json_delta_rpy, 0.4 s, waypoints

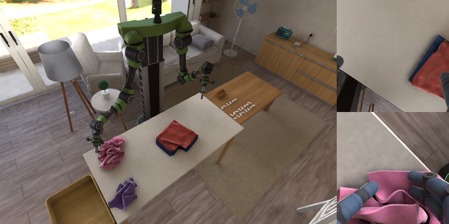R 382 -741 810, 0 0 -100, -84 55 0, 40, tips 0 -29 146, 12 28 146, -12 28 146. L 435 209 1081, 13 -12 -98, 74 -65 18, 126, tips 0 75 146, 12 -74 146, -12 -74 146. Base. Camera 1282 -689 2140, -56 36 -75, 50 87 5

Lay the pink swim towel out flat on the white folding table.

{"right": {"position": {"x": 3.0, "y": 3.3, "z": -11.8}, "rotation": {"roll": 0.0, "pitch": -0.1, "yaw": 0.0}, "thumb": {"thumb_x": 0.0, "thumb_y": -0.4, "thumb_z": 0.0}, "index": {"index_x": 0.0, "index_y": -0.2, "index_z": -0.2}, "middle": {"middle_x": 0.0, "middle_y": 0.2, "middle_z": 0.0}}, "left": {"position": {"x": -0.2, "y": 0.2, "z": 0.0}, "index": {"index_x": 0.0, "index_y": -0.3, "index_z": 0.2}, "middle": {"middle_x": 0.0, "middle_y": -0.2, "middle_z": 0.0}}, "base": {"forward": -0.1, "left": 0.1, "turn_left": 0.0}}
